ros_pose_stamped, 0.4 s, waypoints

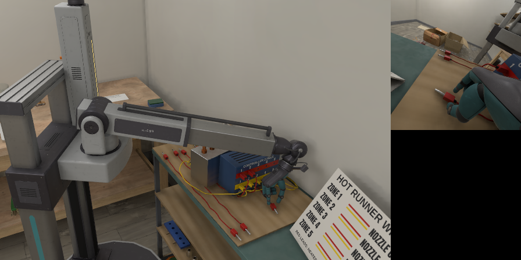R 752 -40 889, 10 -25 -96, -93 -36 0, 11, tips 15 27 122, 15 68 123, 6 36 87, -8 31 79, -18 32 70. Base. Camera 555 -1292 1884, -8 87 -48, 99 10 1
pose: {position: {x: 0.7525, y: -0.0401, z: 0.8892}, orientation: {x: 0.817, y: -0.561, z: 0.110, w: 0.074}}
gripper: {position: 0.0108}
thumb: {thumb_x: 0.0147, thumb_y: 0.0265, thumb_z: 0.1216}
index: {index_x: 0.0153, index_y: 0.0684, index_z: 0.1230}
middle: {middle_x: 0.0061, middle_y: 0.0362, middle_z: 0.0866}
ring: {ring_x: -0.0084, ring_y: 0.0312, ring_z: 0.0786}
little: {little_x: -0.0179, little_y: 0.0325, little_z: 0.0703}
base: {forward: 0.0000, left: 0.0000, turn_left: 0.000}

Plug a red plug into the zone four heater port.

pose: {position: {x: 0.7527, y: -0.0410, z: 0.8752}, orientation: {x: 0.814, y: -0.565, z: 0.110, w: 0.075}}
gripper: {position: 0.0111}
thumb: {thumb_x: 0.0148, thumb_y: 0.0264, thumb_z: 0.1216}
index: {index_x: 0.0153, index_y: 0.0683, index_z: 0.1230}
middle: {middle_x: 0.0063, middle_y: 0.0357, middle_z: 0.0860}
ring: {ring_x: -0.0084, ring_y: 0.0311, ring_z: 0.0783}
little: {little_x: -0.0183, little_y: 0.0320, little_z: 0.0702}
base: {forward: 0.0000, left: 0.0001, turn_left: 0.000}
